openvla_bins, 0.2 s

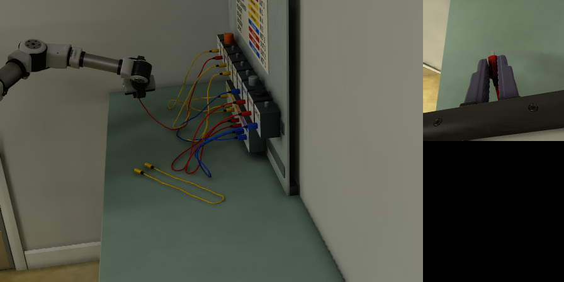R -279 -178 2251, -17 27 95, 96 -17 22, 12. Base. Camera 871, -6 -90 -43

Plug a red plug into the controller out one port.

130 122 123 128 131 130 0 128 128 128
